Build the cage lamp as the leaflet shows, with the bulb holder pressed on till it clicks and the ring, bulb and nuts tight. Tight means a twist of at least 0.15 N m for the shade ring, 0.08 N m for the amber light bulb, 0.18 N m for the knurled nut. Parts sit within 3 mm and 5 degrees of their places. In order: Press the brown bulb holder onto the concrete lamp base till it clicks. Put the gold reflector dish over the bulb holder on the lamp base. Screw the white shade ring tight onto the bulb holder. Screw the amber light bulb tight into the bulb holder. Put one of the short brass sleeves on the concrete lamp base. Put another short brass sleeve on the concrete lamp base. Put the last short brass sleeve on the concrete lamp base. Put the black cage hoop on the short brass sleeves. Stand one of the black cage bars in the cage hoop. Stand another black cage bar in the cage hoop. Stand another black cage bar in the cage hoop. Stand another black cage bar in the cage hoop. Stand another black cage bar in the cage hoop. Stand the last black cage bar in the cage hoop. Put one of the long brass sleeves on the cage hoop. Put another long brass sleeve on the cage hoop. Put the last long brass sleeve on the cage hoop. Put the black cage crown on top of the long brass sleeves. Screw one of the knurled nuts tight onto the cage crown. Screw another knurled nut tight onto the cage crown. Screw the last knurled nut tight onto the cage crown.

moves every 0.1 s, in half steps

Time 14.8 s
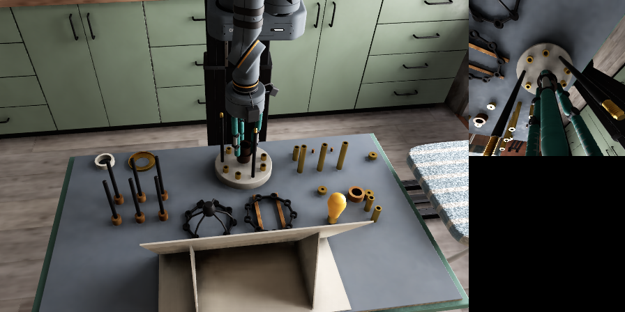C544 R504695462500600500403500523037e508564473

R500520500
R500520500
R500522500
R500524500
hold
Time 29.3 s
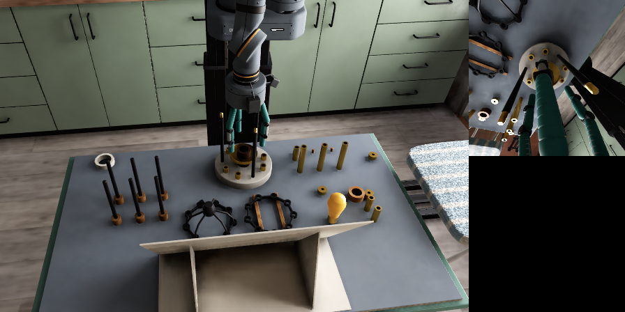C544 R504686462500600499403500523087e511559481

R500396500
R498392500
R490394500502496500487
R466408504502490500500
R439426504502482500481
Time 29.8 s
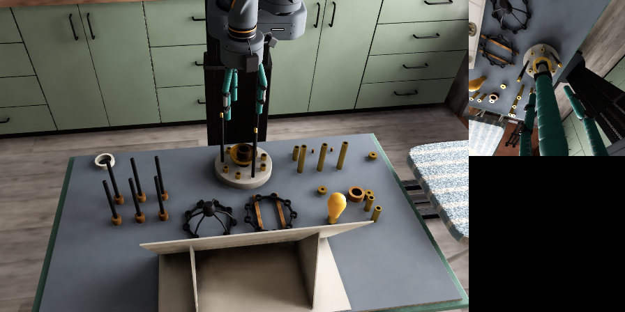C544 R500659463500600499402500517079e516542498

R415462503502474500500
R399496505502468500500
R392518504502468500500
R392528504502468500500e426522474
R395530506500468500500
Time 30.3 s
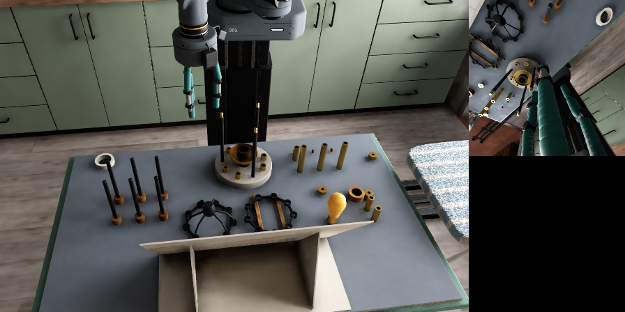C544 R475659463501600500400501491068e500543496

R397530507500468502500
R397530505498468502500
R397530505498466502500
R395530506498466502500
R395530508500468500500
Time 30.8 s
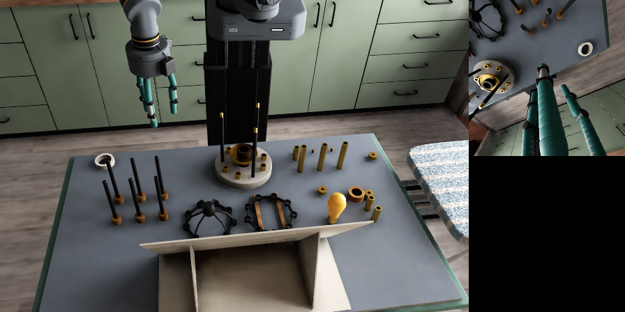C544 R444668465500600500409500458068e477550490

R397530507500468500500
R397530505498468502500
R397530505498468502500
R399532505498468502500
R402542504498470500500
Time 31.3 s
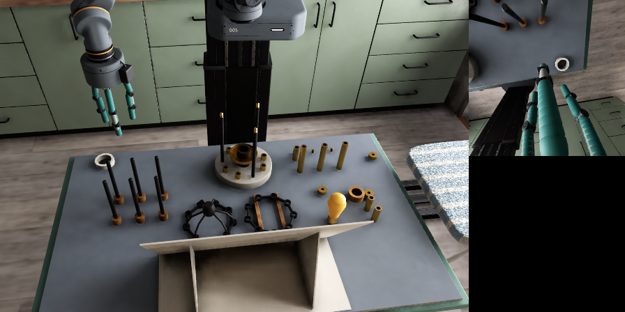C544 R416677466500600501426501432068e454561488

R411556504498472500500
R427574504498478502500
R447588502497484503500
R471594498497492503500e461578492
R487588499498496502500e480568492
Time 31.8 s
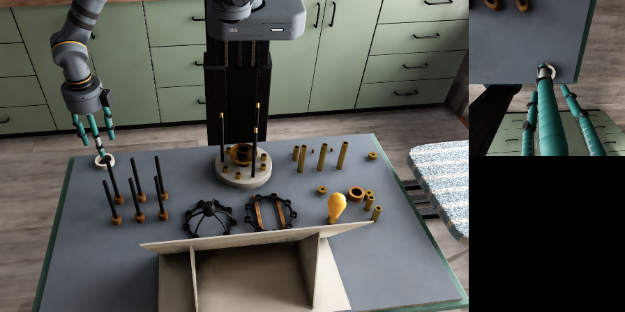C544 R400699467501600500438501421068e435580486

R498564498
R502540498
R502518500
hold
R500500500
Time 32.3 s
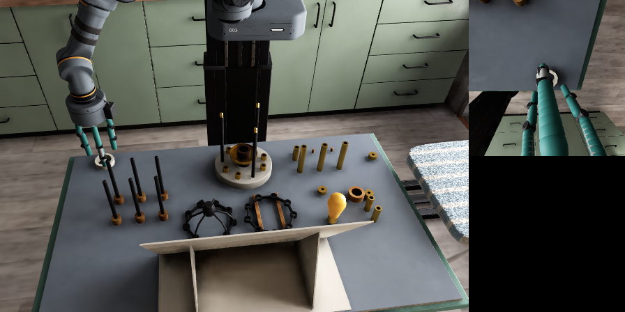C544 R400707467500600500438500421068e433588485

R500500498
hold
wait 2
R500504500
R500510500
R500518500
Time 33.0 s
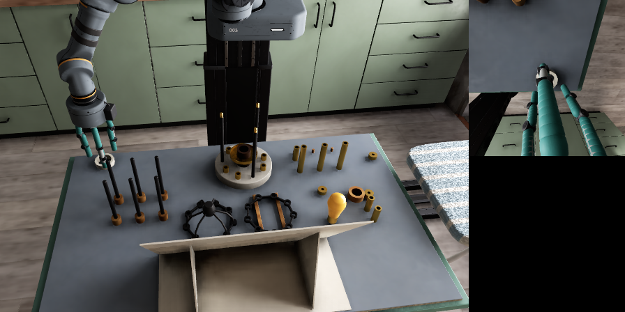C544 R400708466500600500438500421068e433588485

R500524502
R500520502
R500514500
hold
hold
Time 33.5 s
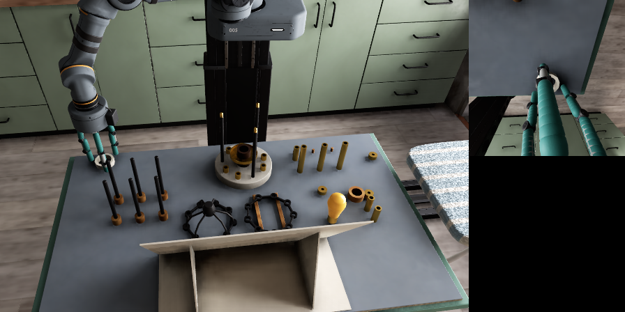C544 R400712466500600500438500421068e432592485

R498500500500500502477
hold
R500500500500500500500
hold
hold
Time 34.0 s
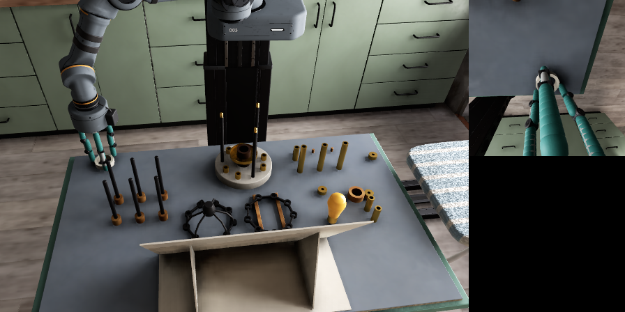C544 R400712467500600500438500421055e432592485

hold
hold
hold
hold
hold
R500488500
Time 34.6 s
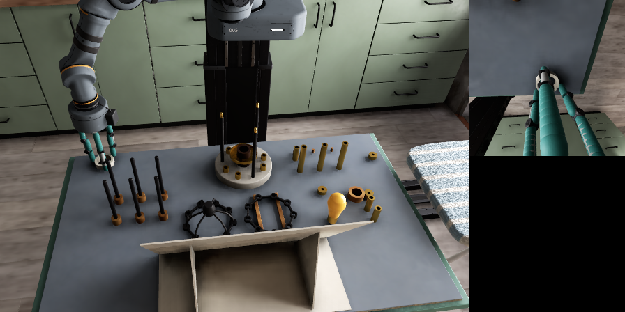C544 R400712467499600500438500421054e432592485

R500472500
R502448500
R502436502
R500444500
R500462500
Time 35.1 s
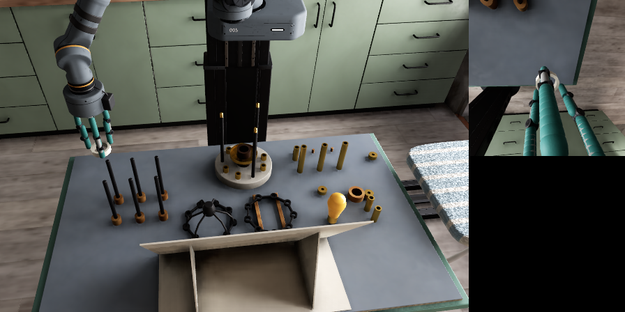C544 R400698467499600500438499421054e435582486

R500482500
hold
hold
hold
R512494499500496500500
R526486498500490500500
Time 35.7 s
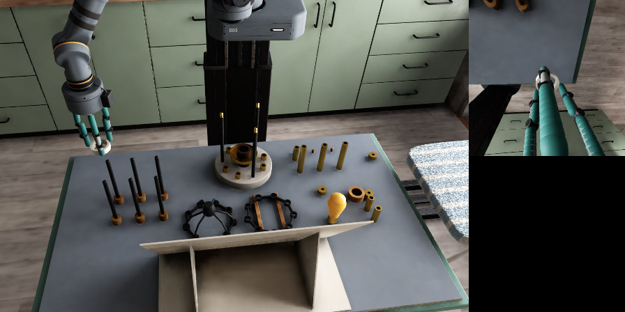C544 R401697467500600500439500421054e436579486

R549474497500480500500
R569464496500470500500
R587456494500464500500
R593452495502462498500
R594450497502462498500
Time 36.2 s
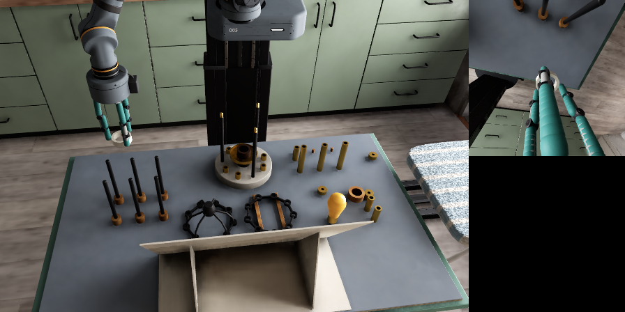C544 R420687466499600499464498407054e451566486

R594450497502460498500
R595452494502460498500e583450505
R595452494503460497500
R595450494504462499500
R595450493502460500500
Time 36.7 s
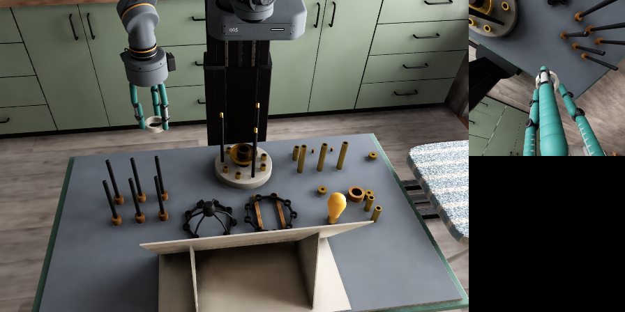C544 R446673465499600499500499400054e473552488

R595452494502460498500
R595452494502460498500
R593452495502460498500
R593450495502460498500
R593450495502462498500
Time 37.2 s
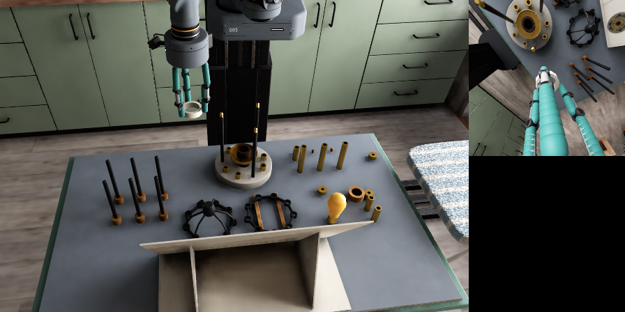C544 R472659464499600499537500407054e496541495

R595452493502460500500
R597456492500460500500
R595466494500460498500
R587494494502464498500
R574530493502468498500
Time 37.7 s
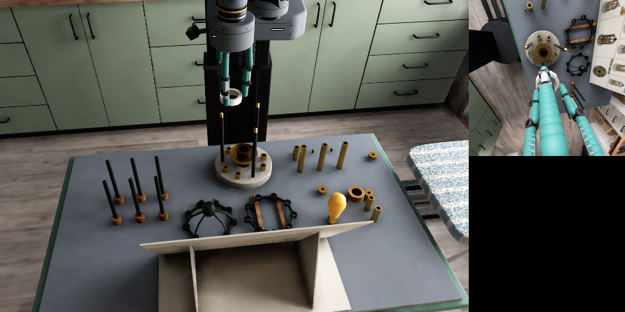C544 R497650463499600499568500427054e513536503

R548568495500478498500
R524594497500490498500
R508604500e484548424
R500604500
R498598500
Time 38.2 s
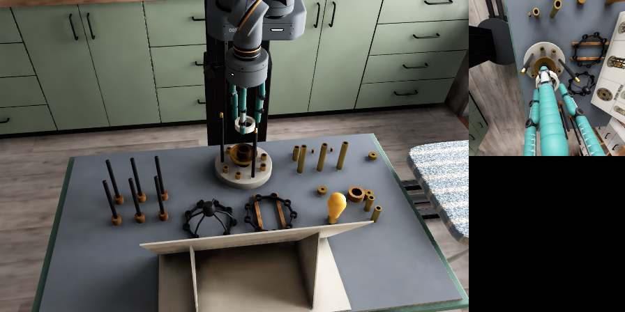C544 R505672462500600501576500435054e511547485

R500586500
R498562498
R498538498
R498518500498500500500
hold
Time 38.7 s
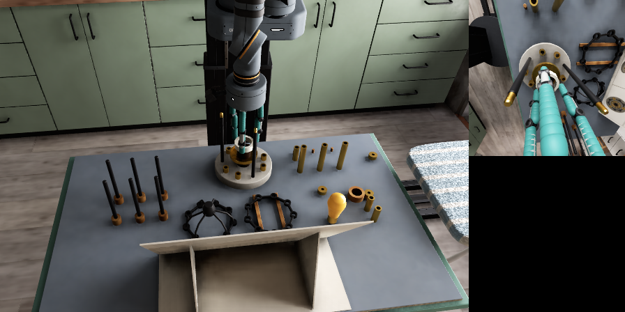C544 R504689462500600500576500434054e508558474

hold
hold
hold
R500508498
R498516498e499514494
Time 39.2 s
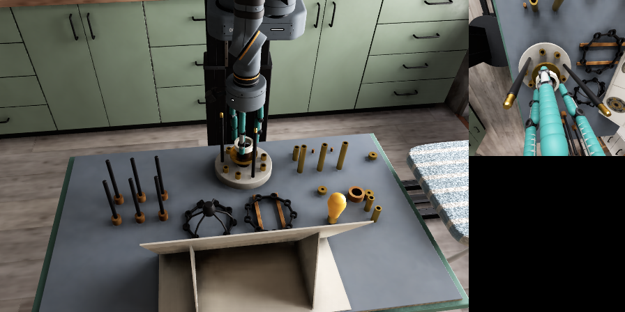C544 R504690462500600500576500434054e508558474

R498522500e498520492
R500522500
R500522500
R500520500
R500512502
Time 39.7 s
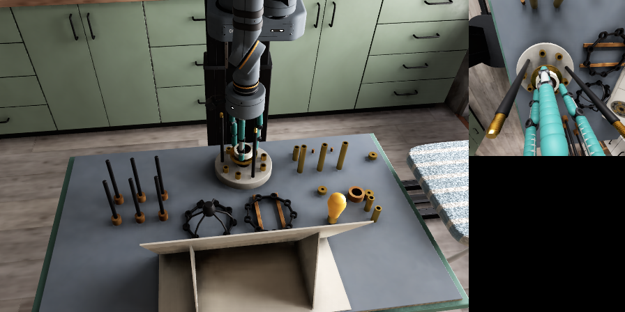C544 R504696462500600500575500434054e507564471

hold
hold
R500504500502548500500
R500504500500596500500
R500504500500614500500
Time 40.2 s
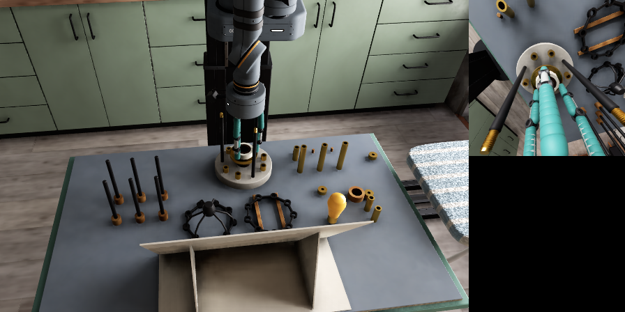C544 R504696462500600499549499413054e507564471

R500504500502614500500
R500504500502614500500e508506519
R500504500500616500500
R498504500500624500500
R500504500500620502500
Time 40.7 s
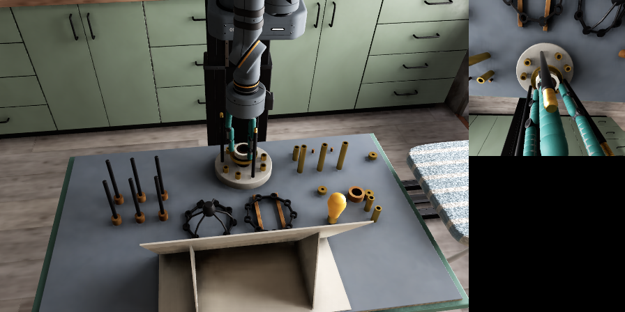C544 R504696462499600499438498422054e507564472

R498504500502616500500e517510529
R498504498502616498500e533520572
R500502502500620502500
R500504502497618505500
R498504500500616500500
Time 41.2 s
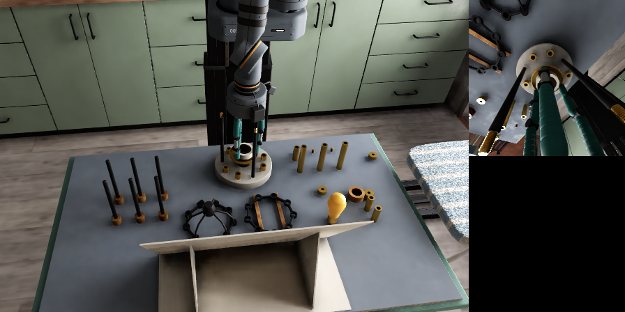C544 R504696462499600499402499518054e512567480

R498504500502616498500
R498504500500616500500
R498504500498616502500
R498504500500614502500
R498504500500614500500
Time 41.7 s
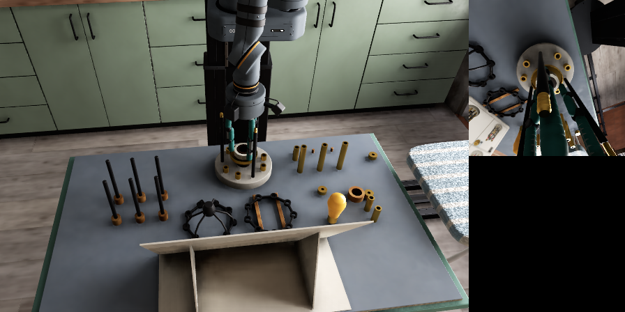C544 R504696462500600500459500591054e512567482

R498504500500616500500
R498504500500616502500
R498504500500616502500
R498504500500616500500
R498504500500614500500
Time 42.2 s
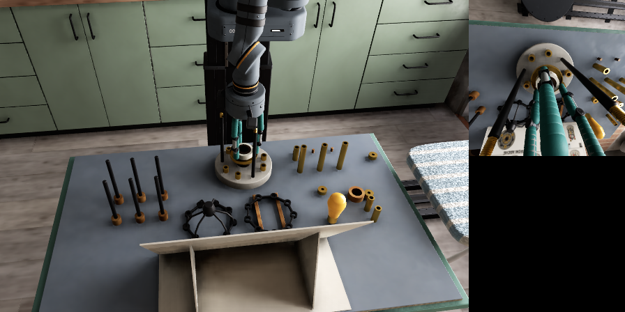C544 R504696462500600499569500572054e513568483

R498504500500614502500
R498504500502616502500
R498504500500608500500
R498504502500568500500
hold
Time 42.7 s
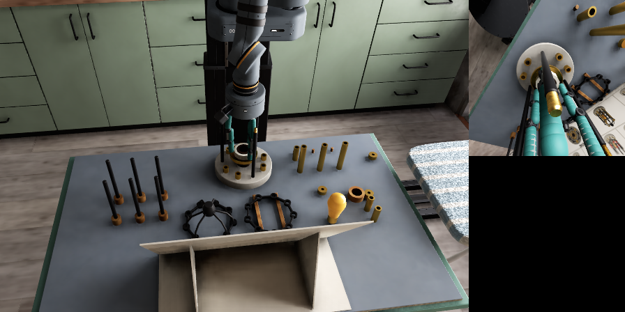C544 R504696462500600499600500498054e513569485

hold
hold
R498502500502502500514
R498502500502502500505
hold
hold
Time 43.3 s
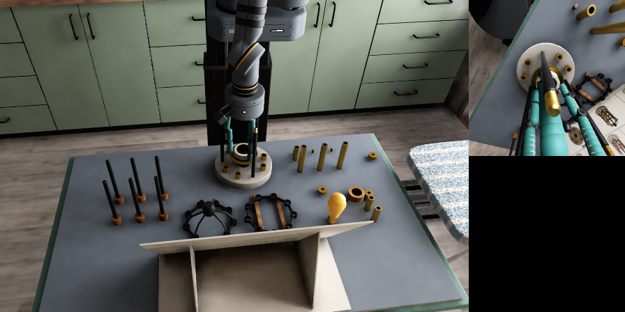C544 R504697462500600500600500497059e513569484

R500500500500474500500
R500498500500428500500
R500498500500398500500
R500500500500390500500
R500500500500388500500
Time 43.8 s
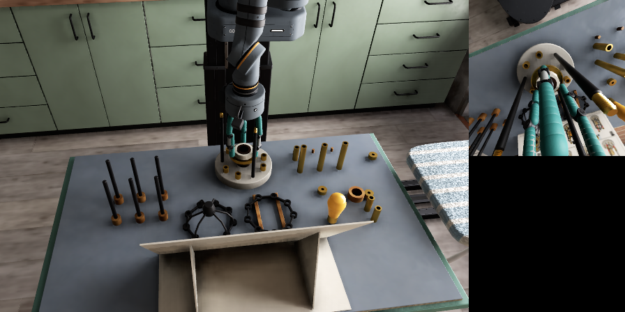C544 R504696462500600500581500559059e513568483

R500500500500388500500
R502500502500388498500
R500500500500388498500e504504509
R500500500500388500500
R500500502500388500500
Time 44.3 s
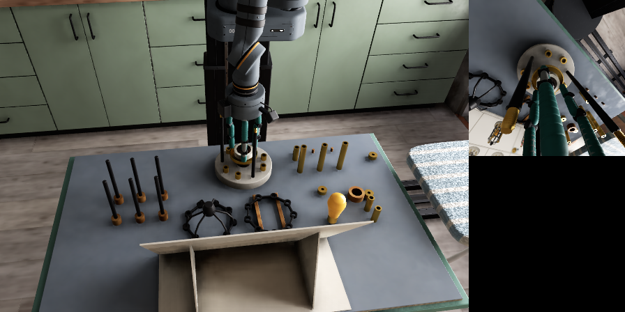C544 R504696462500600500488500599059e513568483

R500502500500388500500
R500502498500388500500
R500500500500388500500e496496493
R500498500500388498500
R500500500502388498500
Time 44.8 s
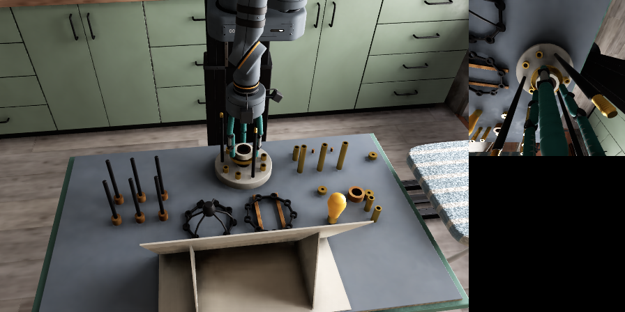C544 R504696462500600499407500538059e511567480

R498500500502388500500e499500496
R500500500500388500500
R502500502500388500500
R500502500500388500500
R500500498500388500500
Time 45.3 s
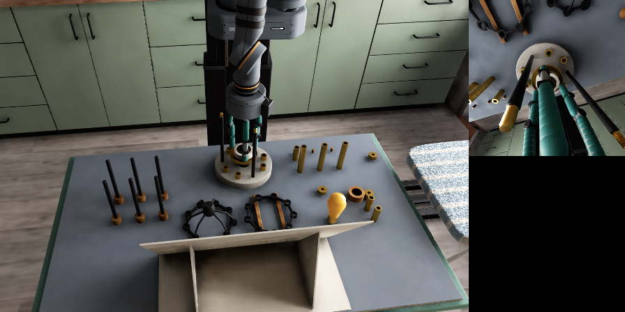C544 R504696462500600500422499438059e510566478

R500500500500388500500e496496493
R500500500500388500500
R500500500500388500500e496498493
R500500500502388500500
R500500500502388500500e495496487
